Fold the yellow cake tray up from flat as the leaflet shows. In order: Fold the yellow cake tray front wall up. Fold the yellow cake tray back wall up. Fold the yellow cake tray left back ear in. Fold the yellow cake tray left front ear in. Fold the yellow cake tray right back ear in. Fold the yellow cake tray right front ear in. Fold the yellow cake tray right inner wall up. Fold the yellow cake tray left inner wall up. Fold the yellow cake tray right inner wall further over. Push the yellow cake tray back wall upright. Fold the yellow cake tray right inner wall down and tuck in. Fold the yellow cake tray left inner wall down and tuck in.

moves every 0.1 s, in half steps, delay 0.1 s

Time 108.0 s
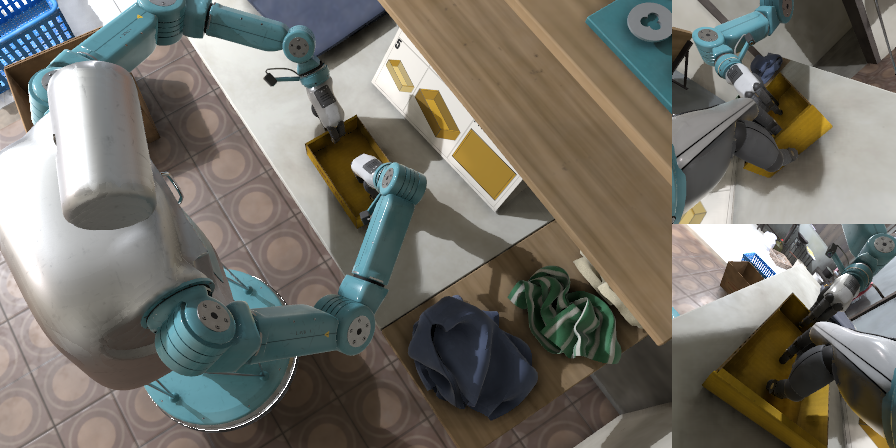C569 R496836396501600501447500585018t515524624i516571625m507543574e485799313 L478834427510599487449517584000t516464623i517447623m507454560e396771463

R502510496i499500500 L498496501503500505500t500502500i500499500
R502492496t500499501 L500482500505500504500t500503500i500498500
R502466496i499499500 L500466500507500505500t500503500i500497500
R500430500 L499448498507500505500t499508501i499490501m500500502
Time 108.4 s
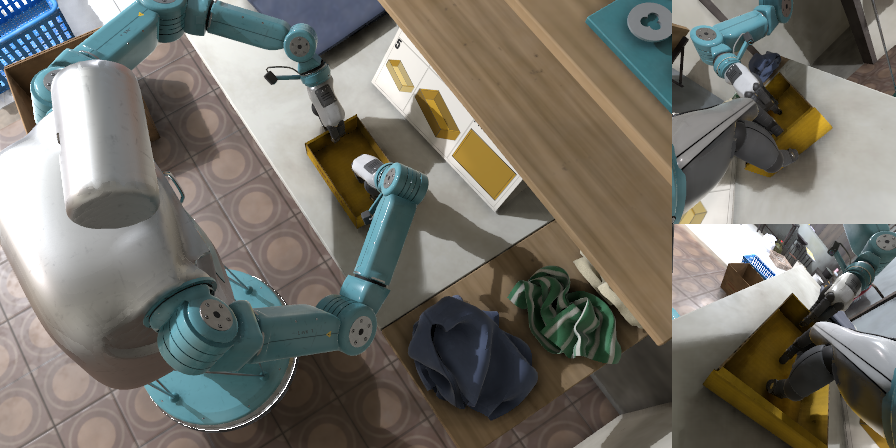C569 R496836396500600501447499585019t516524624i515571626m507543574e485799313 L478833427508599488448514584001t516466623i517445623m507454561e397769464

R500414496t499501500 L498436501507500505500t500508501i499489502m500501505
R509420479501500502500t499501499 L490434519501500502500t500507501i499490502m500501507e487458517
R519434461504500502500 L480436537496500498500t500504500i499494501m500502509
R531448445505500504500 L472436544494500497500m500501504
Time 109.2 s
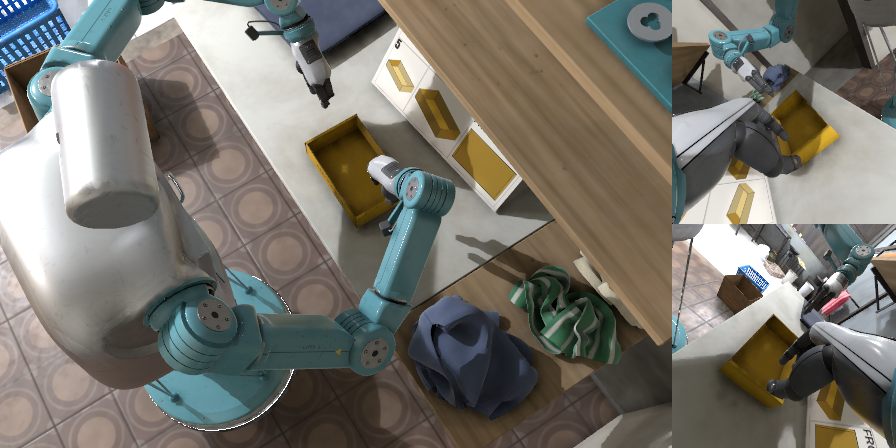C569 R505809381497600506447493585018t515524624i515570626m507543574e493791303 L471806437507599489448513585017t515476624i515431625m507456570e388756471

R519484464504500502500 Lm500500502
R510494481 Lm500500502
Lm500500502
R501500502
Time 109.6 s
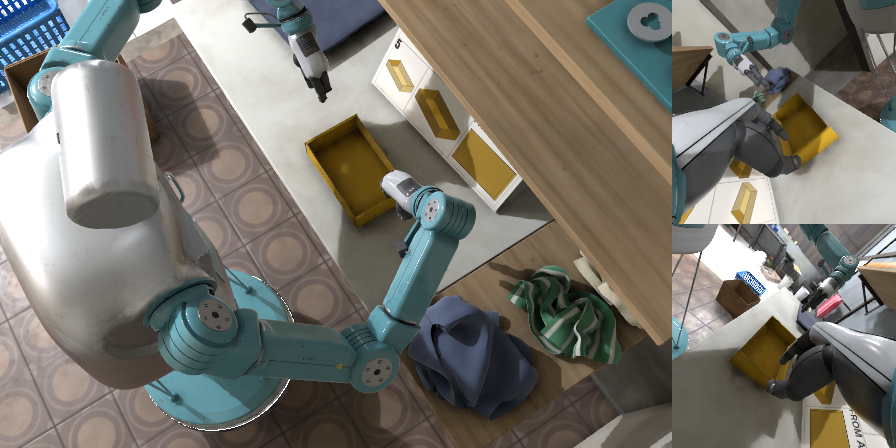C569 R510804373495599509447489584018t515524624i515570626m507543574e494790297 L471804438507599488449514585018t515476624i515430625m506457573e387756471

hold
hold
L500500500
L498500501
L497498499
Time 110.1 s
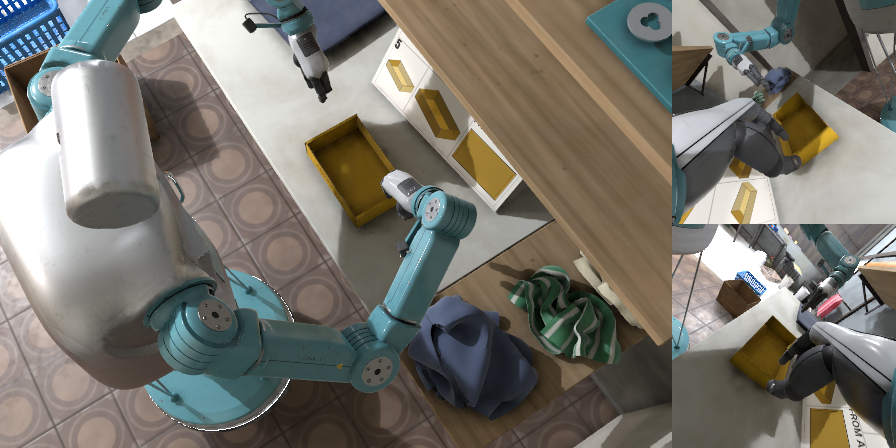C569 R510804373495599509448490584018t515524624i515570626m507543574e495790297 L471804438507599488449514585018t515476624i515430625m506457574e387756471

hold
L500500500
hold
hold
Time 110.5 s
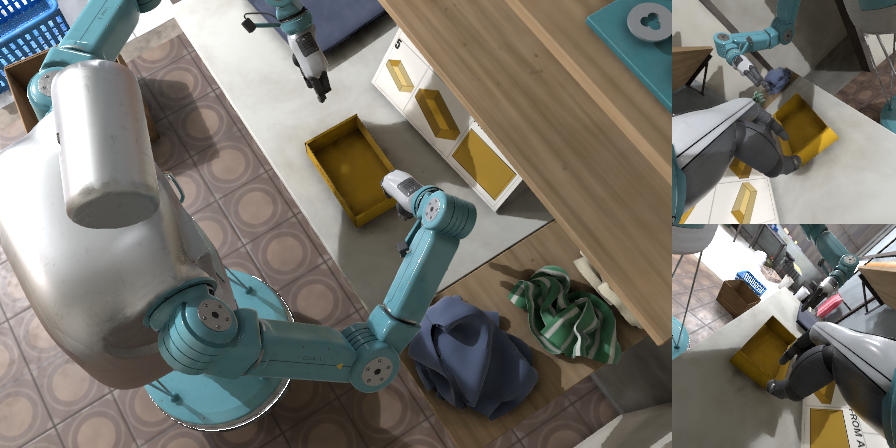C569 R510804373495599509448490584018t515524624i515570626m507543574e495790297 L470804438507599488449514585018t515476624i515430625m506457574e387756471

hold
hold
hold
hold
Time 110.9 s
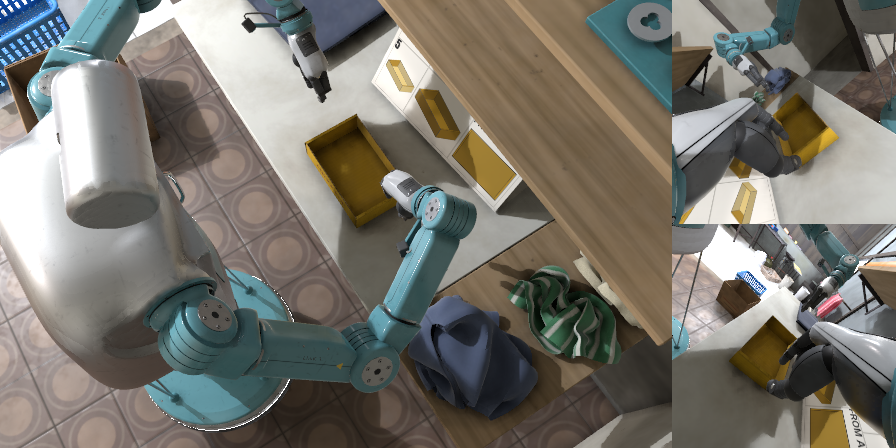C569 R510804373495599509448490584018t515524624i515570626m507543574e495790297 L470804438507599488449514585018t515476624i515430625m506457574e387756471

hold
hold
hold
hold
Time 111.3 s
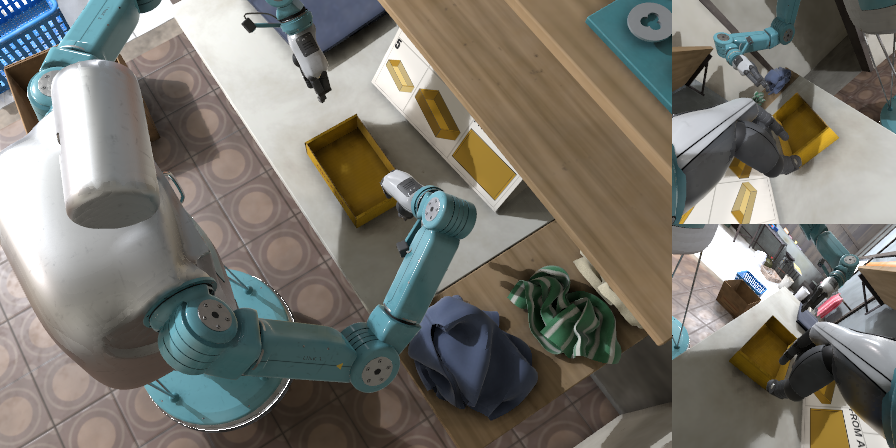C569 R510804373495599509448490584018t515524624i515570626m507543574e495790297 L470804438507599488449514585018t515476624i515430625m506457574e387756471

done
